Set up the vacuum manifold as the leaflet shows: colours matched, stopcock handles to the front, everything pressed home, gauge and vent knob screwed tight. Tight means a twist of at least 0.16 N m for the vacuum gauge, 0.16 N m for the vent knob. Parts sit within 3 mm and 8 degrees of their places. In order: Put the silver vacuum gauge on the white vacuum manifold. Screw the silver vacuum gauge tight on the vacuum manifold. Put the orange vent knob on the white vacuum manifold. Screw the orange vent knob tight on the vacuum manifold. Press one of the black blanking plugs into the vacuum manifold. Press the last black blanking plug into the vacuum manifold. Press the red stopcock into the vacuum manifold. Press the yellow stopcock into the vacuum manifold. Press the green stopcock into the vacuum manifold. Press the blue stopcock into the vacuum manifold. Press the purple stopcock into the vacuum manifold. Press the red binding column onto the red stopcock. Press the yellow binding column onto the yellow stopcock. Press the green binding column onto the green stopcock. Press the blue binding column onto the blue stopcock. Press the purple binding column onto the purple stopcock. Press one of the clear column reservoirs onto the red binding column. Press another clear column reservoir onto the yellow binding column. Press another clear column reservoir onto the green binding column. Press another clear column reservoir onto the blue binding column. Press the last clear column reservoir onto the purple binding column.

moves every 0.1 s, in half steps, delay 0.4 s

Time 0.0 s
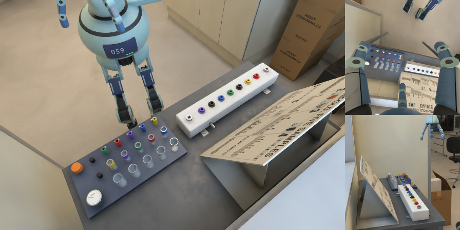C557 R453566369500600500595500531142t500418647i571541647m429541647e432477449

hold
B503500506
B511500520
B521500537
B529500551
B533500560
B533500560
B529500552
B522500539
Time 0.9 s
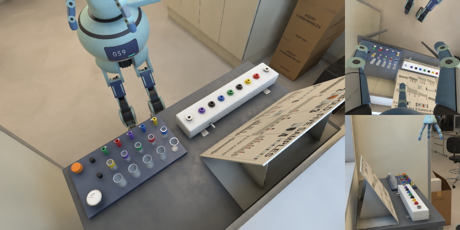C557 R461566366500600500592500538142t500418647i571541647m429541647e434477445

B512500522
hold
hold
hold
hold
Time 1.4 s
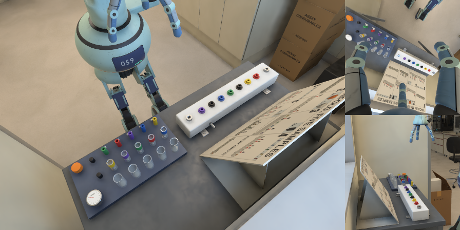C557 R483566357500600500583500555142t500418647i571541647m429541647e441477430

hold
hold
hold
hold
hold
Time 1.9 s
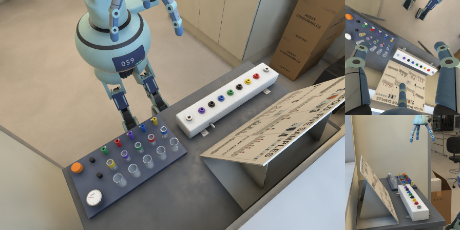C557 R483566358500600500583500555142t500418647i571541647m429541647e442477430

hold
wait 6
R496490493t500505500i495497500m505497500
R490484485t500512500i490494500m510494500
R481500467t500511500i490494500m510494500
R473522449t500509499i491495499m509495499
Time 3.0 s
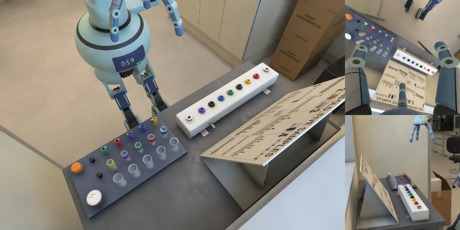C557 R483566358500600500583500555142t500418647i571541647m429541647e442477430

R465540433t500506500i491495500m509495500
R460550424t500505500i490495500m510495500
R459558420t500506500i490494500m510494500
R456562419t500507500i490494500m510494500
R457562421t500508500i490494500m510494500
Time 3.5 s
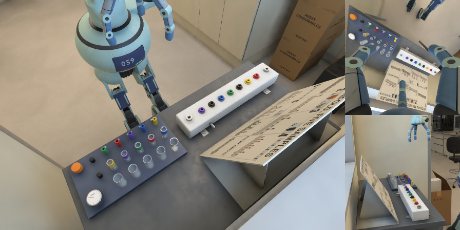C557 R479567351500600500583500555121t500431647i559534647m441534647e444477426

R458562423t500508500i490494500m510494500
R458566423t500508500i490494500m510494500
R460566424t500509500i490494500m510494500
R460566424t500509500i491495500m509495500
R460566422t500511500i495497500m505497500
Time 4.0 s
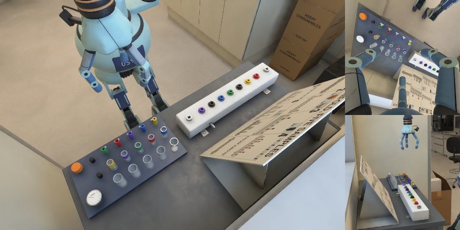C557 R467582330500600501583499556092t500441647i545526647m455526647e449483406

R460568422t500512500i496498500m504498500
R459572420t500505500
R460570422t500507498i488493496m512493496
R460570424t500505500i499500500m501500500
R466568430t500509498i492495497m508495497
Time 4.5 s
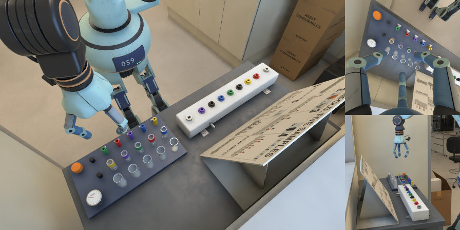C557 R456600308500600501583499555062t500455647i531518647m469518647e448495383

R468566435t500501501i505503502m495503502
R475556450
R482550462
R489538477
R495528489i501501500m499501500
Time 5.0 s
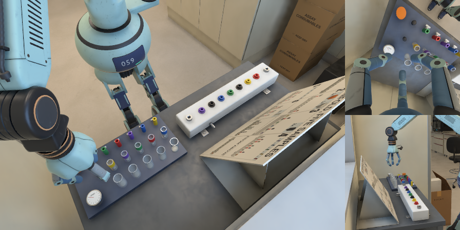C557 R444620287500600501583499555044t500467646i525514646m475514646e444514363

R498516496
hold
hold
hold
hold
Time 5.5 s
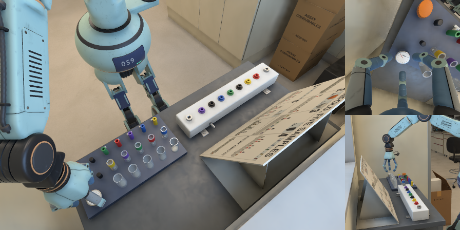C557 R440632278500600500583500555051t500466647i529517647m471517647e441527354

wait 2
R501520497
R503538496
R501540497
R500530500
R500518500
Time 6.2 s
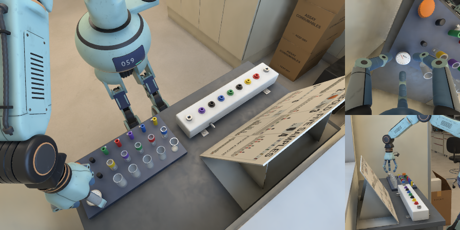C557 R440633278500600500583500555052t500466647i529517647m471517647e441527354

R500506500
hold
hold
Rt500505500i495497500m505497500
hold
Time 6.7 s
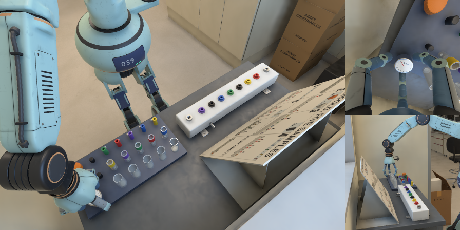C557 R440641278500600500583500555052t500466647i529517647m471517647e441533352

Rt500505500i495497500m505497500
Rt500505500i495497500m505497500
Rt500505500i499499500m505497500
Rt500505500m501500499
Rt500505500m500500499
Rt500506498i489494496m511494496
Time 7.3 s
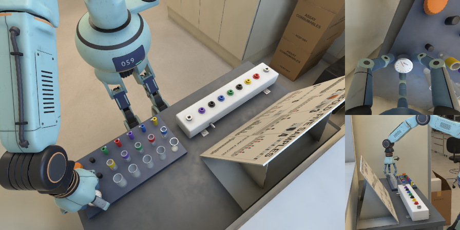C557 R440641278500600500583500555042t500471647i525515647m475514647e441533352

Rt500517492i475486487m525485487
Rt500522488i469482481m531482481
Ri470483482m530483482
Ri470484483
hold
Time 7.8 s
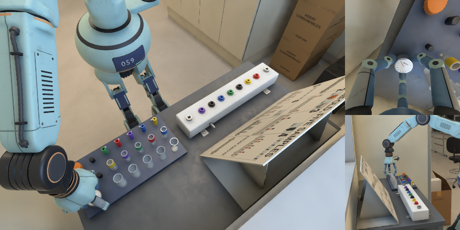C557 R440641278500600500583500555036t500476647i524514647m477514647e441533352

hold
R500484500
R500466500
R500448500
R504438505t500522489i469482481m531483481
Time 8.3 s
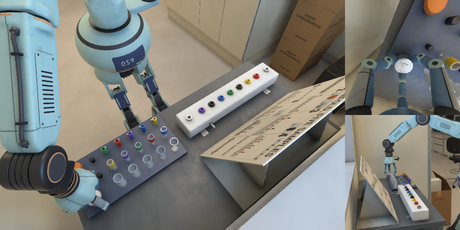C557 R440641278500600500583500555034t500477646i523513647m477513646e441533352

R526436521t500525486i466480477m535481477
R552448539t500527485i463479474m538480474
R571458554t500529483i461478472m539479472
R579470561
R583476564
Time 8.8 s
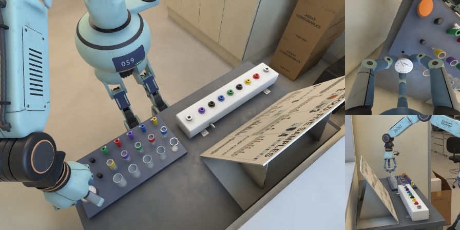C557 R441629279500600500583500555034t500477646i523513646m478513646e441526355

R583482564
R584484566
R584484568
R581486565
R581490565
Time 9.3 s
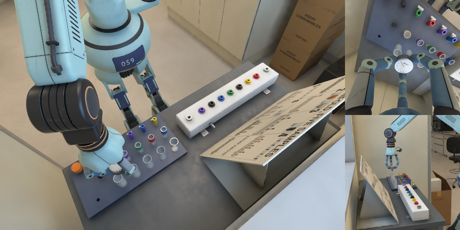C557 R461619294500600499583501555034t500478646i523513646m478513646e451511366

R580492563
R584492563
R584492563
R584492563t500528484i460479471
R583494564
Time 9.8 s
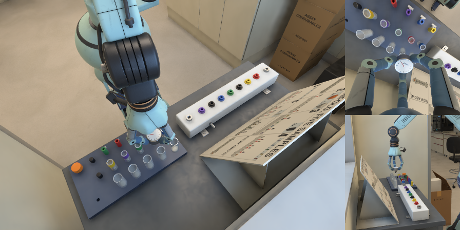C557 R484616313500600499583501555034t500478645i523513646m478513646e460502378

R583496564
R583496564
R584496566
R583498564
R583500564
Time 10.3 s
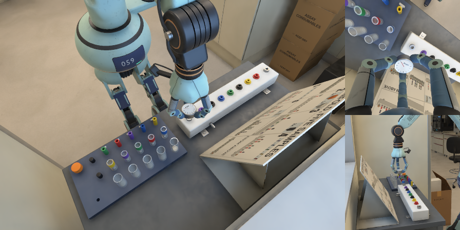C557 R508614330499600499583501555034t500478645i523514646m478513646e469498387

R585502565
R583502564
R583500564
R580502563
R583504564
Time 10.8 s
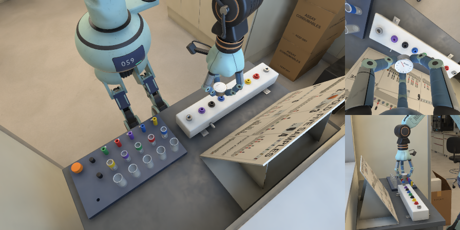C557 R531614348499600500583501555034t500478645i523514646m478513646e478499394

R585506565
R584508566
R583512564
R576516561
R568518553
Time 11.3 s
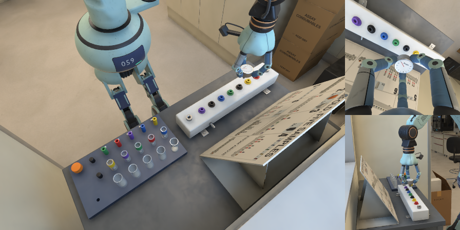C557 R554614366499600500583501555034t500478645i523514646m478513646e490503400

R557522543m539480472
R543526533
R526524521
R512522510
R504512503
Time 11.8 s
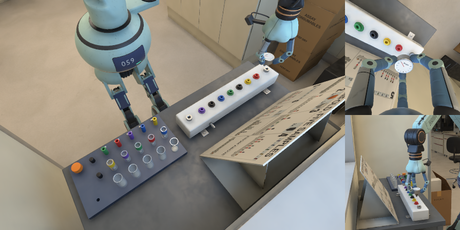C557 R575619382499600500583501555034t500478645i523514646m478513646e503512406

R500504500
hold
hold
hold
R500500500500498500500
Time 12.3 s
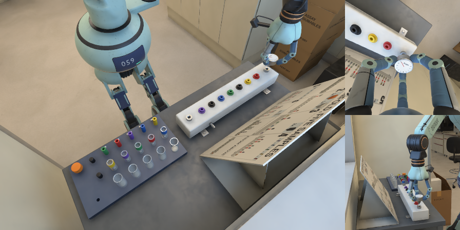C557 R580624386500600500583500555034t500478645i523514646m478513646e508518408

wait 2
R500502500
R500506500
R500512500
R500514500
R499512498
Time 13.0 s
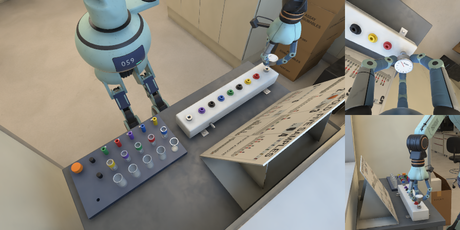C557 R580624386500600500583500556034t500478645i523514646m478513646e508518408

R499510498i460480471m540481472
R500506500
R500502500
hold
R500502500500508500500
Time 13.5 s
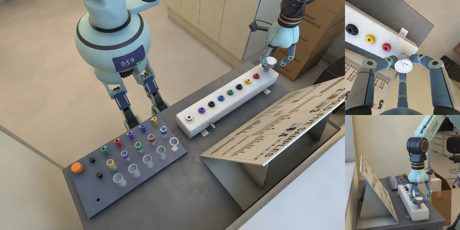C557 R580627386500600500583500556034t500478645i523514646m478513646e509519408

R500502500500542500500
R501502502500580500500
R501502502501596502500
R501502502501598502500
R501502502500598500500
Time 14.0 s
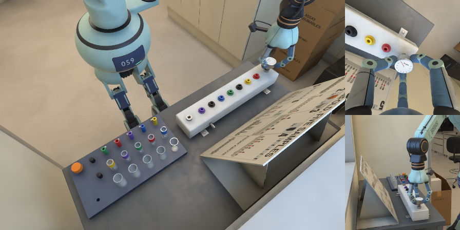C557 R580628386500600500587500550034t500478645i523514646m478514646e509519407

R501502502500600500500
R503502501500600500500
R503502501500598500500
R503502501500600500500
R503502501501600502500
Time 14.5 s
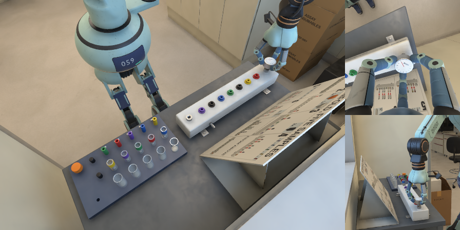C557 R580628387500600500593500463034t500478645i523514646m479514646e509519408

R504502500501600502500
R504502498500598500500
R504502498500598500500
R504502498500600500500
R503502496500598500500
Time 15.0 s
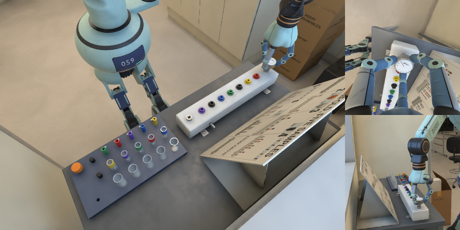C557 R580628387500600500524500403034t500478645i523514646m478514646e509519408

R503502496500600500500
R503502496500600500500
R503504496500600500500
R502502495500598500500
R500502496500590500500
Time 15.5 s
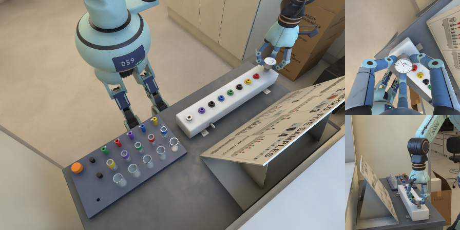C557 R581628387500600500436500423034t500478645i523514646m478514646e510520408

R501502497499558498500
hold
Rt500527485i459481471m539480473
R499502498500500500500
Rt500521490i468484481m531485482
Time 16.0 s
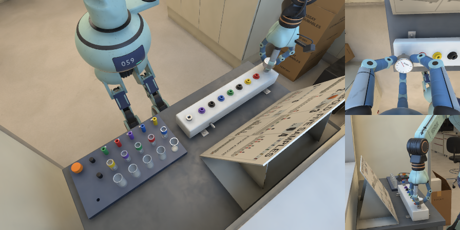C557 R582628387500600500400500500034t500478645i523514646m478514646e510520408

Rt500507497i488494496m512495496
Rt500499500i501500500m500501500
Rt500497500i503501500m498502500
Rt500496500i504502500m497503500
Rt500491500i507503500m494504500
R500502500t500491501i504502500m494503500
Rt500494501m497501500
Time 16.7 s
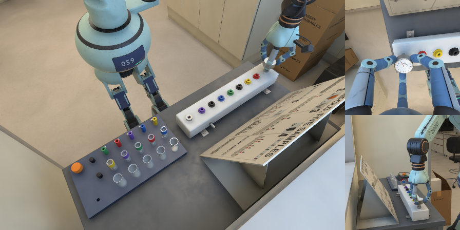C557 R582628387500600500400500504036t500477646i524514647m477514647e510520408

R500500500500492500500
R500500500500454500500
R501500502500414500500
R499500503500394500500m500499500
R499500503500390500500
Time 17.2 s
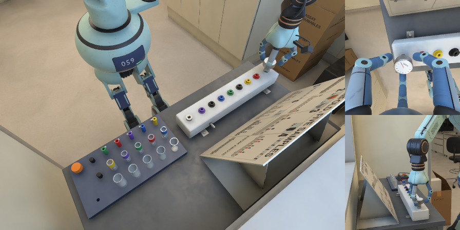C557 R582628387500600500400500504053t500466647i530517647m470518647e510520408

R498500501500392500500
R498500501500392500500
R498500501500392500500
R496500502500392500500
R497498499500394500500
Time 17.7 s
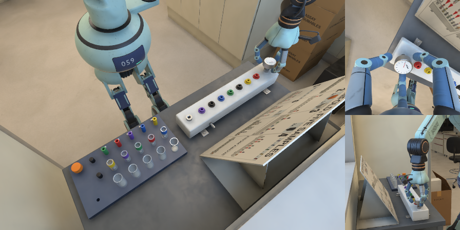C557 R581628387500600500425500434053t500466647i530517647m470517647e510520408

R497498499500392500500
R497500499500392500500
R498500496500392500500
R498500496500392500500
R499500498500392500500
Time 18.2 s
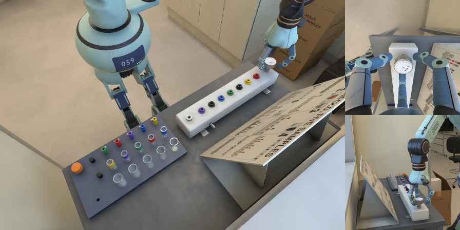C557 R581628387500600500519500402053t500466647i530517647m470517647e510520408

R499498498500390500500
R501498497498390501500
R501500497498392501500
R501502497500392500500
R501500497500392500500
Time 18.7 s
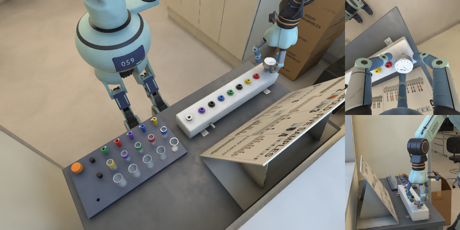C557 R580628387500600500594500465053t500466647i530517647m470517647e509519408

R502498499500392500500
R502500499500394500500
R502500499500392500500
R502500499498392501500
R503500501498392501500
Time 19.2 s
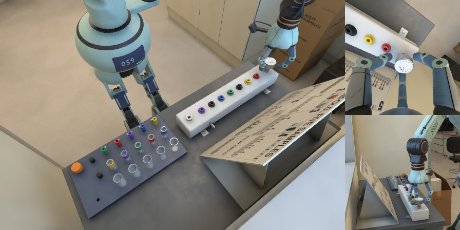C557 R580628386500600500577500564053t500466647i530517647m470517647e509520407

R504500503500390500500
R503500501500394500500
R503500501500394500500
R501500502500400500500
R501500502500438500500
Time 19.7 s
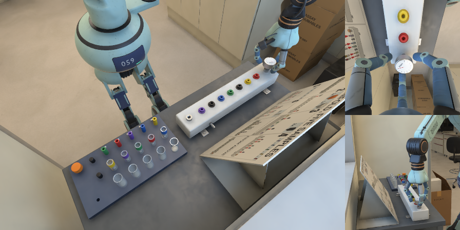C557 R581628386500600500484500599053t500466647i530517647m470517647e510520408

hold
hold
hold
R500500500500500500500t500506500i495497500m505498500
hold
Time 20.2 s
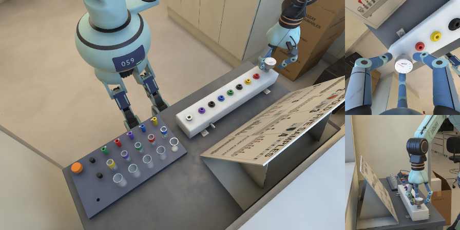C557 R581628386500600500414500551053t500466647i530517647m470517647e510520408

Rt500506500m505497500
Rt500506500i495497500m505497500
Rt500506500i495497500m505497500
Rt500506500i499500500m500500499
Rt500501500i498499499m502499499
Rt500512494i483490492m517490492
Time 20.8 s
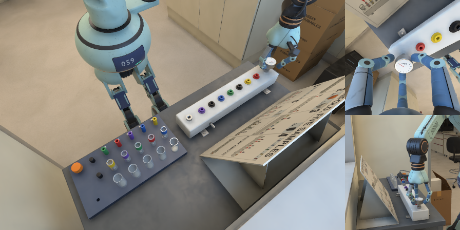C557 R582628386500600500413500549042t500472647i526515647m474515647e510520408

Rt500523488i469482482m531482482
Rt500531481i461477471m539477471
R500500500500524500500t500530482i461478472m539479472
R499498498500568500500t500529483
R497498499500598500500i461480472m538479473
R497498499500608500500
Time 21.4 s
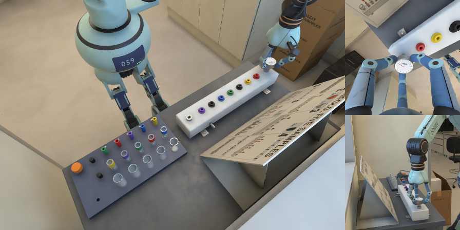C557 R582628386500600500413500550035t500478646i524513647m476513646e510520408

R497498499500608500500
R497498499500608500500
R497498499500608500500
R498498501500608500500
R498498501500608500500
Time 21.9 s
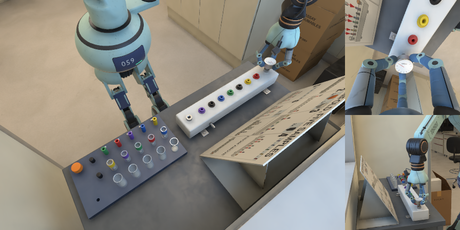C557 R581628386500600500461500592034t500479646i524512646m477513646e510520407

R498498501500608500500
R499498503500608500500
R499498503500610500500
R501498502500608500500
R501498502500606500500i460481472
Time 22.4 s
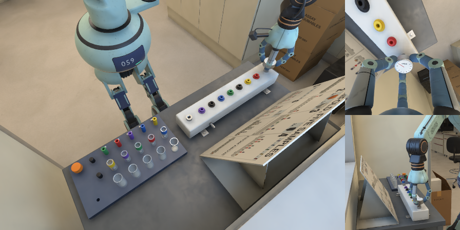C557 R580628386500600500559500580033t500479646i524512646m477513646e510520407

R503498501500608500500
R503498501500610500500
R503498501500606500500
R503498501500608500500
R504498498500608500500
